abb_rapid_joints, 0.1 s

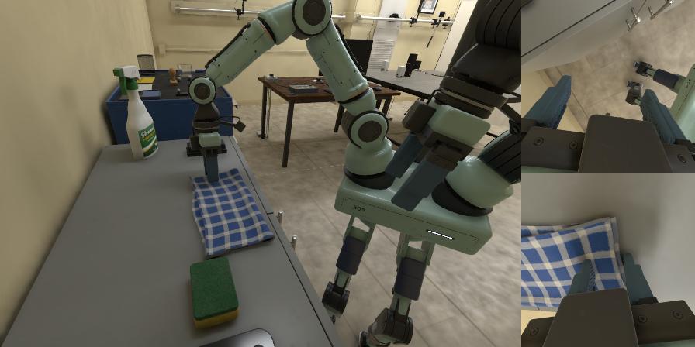R joints 64 10 14 100 2 51 -12, 220 -510 18, 12 13 -98, -66 -73 -17, 40. L joints -31 17 18 98 -21 62 -30, 293 -81 183, 10 -24 -97, -99 -12 -7, 94. Torso joints 279. Camera 673 -137 382, -76 -37 -53, -46 89 4
T_ROB_R: MoveAbsJ [63.7,10.1,13.9,100.0,2.0,50.9,-12.4], vmax, fine, tool0;
T_ROB_R: g_MoveTo 39.8;
T_ROB_L: MoveAbsJ [-30.6,17.0,17.7,97.7,-21.5,62.3,-30.0], vmax, fine, tool0;
T_ROB_L: g_MoveTo 93.8;
Set_torso [279.3];

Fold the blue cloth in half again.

T_ROB_R: MoveAbsJ [63.6,10.3,13.9,100.2,2.0,50.5,-12.4], vmax, fine, tool0;
T_ROB_R: g_MoveTo 34.9;
T_ROB_L: MoveAbsJ [-30.6,17.1,17.7,97.6,-21.5,62.3,-30.0], vmax, fine, tool0;
